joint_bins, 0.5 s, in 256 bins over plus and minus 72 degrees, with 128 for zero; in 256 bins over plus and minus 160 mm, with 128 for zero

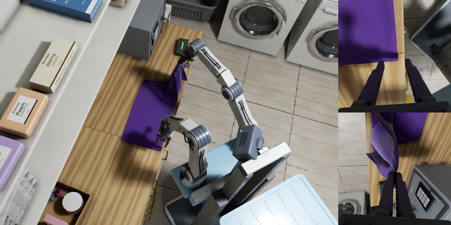R joints -13 38 44 0 77 57, 866 -55 1105, 35 8 -93, 65 70 30, 5. L joints 4 2 139 -12 42 140, 528 238 905, -4 14 -99, -70 -71 -7, 44. Torso joints 619. Camera -146 737 2822, 38 -29 -88, -48 -87 8

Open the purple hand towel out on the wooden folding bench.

128 128 128 128 128 128 13 129 137 130 124 118 132 101 128
